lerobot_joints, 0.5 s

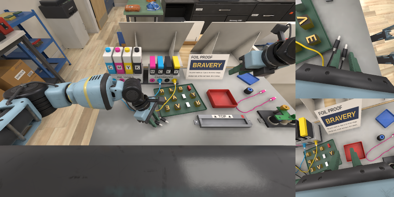R joints 123 75 -94 121 76 -75 48, 491 -366 204, 50 0 -86, 0 -100 0, 32. L joints 89 24 -90 108 88 -63 -36, 354 -38 17, -22 -45 -86, -90 44 0, 26. Torso joints 464. Base. Head 0 54. Camera 149 0 492, 58 0 -81, 0 -100 0
{"right_j1.pos": 122.7, "right_j2.pos": 75.3, "right_j3.pos": -94.0, "right_j4.pos": 121.1, "right_j5.pos": 75.9, "right_j6.pos": -75.1, "right_j7.pos": 47.9, "right_grip.pos": 29, "left_j1.pos": 89.3, "left_j2.pos": 23.8, "left_j3.pos": -89.7, "left_j4.pos": 107.8, "left_j5.pos": 87.7, "left_j6.pos": -62.9, "left_j7.pos": -36.1, "left_grip.pos": 24, "t1.pos": 464.2, "forward.pos": 0.0, "left.pos": 0.0, "turn_left.pos": 0.0, "pan.pos": 0.0, "tilt.pos": 54.3}

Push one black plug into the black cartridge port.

{"right_j1.pos": 122.7, "right_j2.pos": 75.3, "right_j3.pos": -94.0, "right_j4.pos": 121.1, "right_j5.pos": 75.9, "right_j6.pos": -75.1, "right_j7.pos": 47.9, "right_grip.pos": 29, "left_j1.pos": 89.1, "left_j2.pos": 23.3, "left_j3.pos": -89.9, "left_j4.pos": 107.5, "left_j5.pos": 87.4, "left_j6.pos": -62.8, "left_j7.pos": -35.9, "left_grip.pos": 2, "t1.pos": 464.1, "forward.pos": 0.0, "left.pos": 0.0, "turn_left.pos": 0.0, "pan.pos": 0.0, "tilt.pos": 54.2}
